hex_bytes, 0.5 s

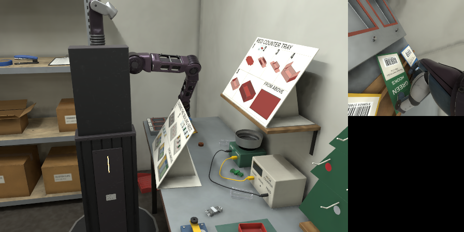R 85 685 1688, 29 95 -8, -20 14 97, 33, tips 13 8 92, 12 71 92, 5 36 62, -8 33 55, -18 33 50. Base. Camera 705, 0 35 94, 100 -1 0

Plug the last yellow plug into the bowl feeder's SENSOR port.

7CA7C56D17D486D8EE973800800800800800800800800800800800800800800800800800800
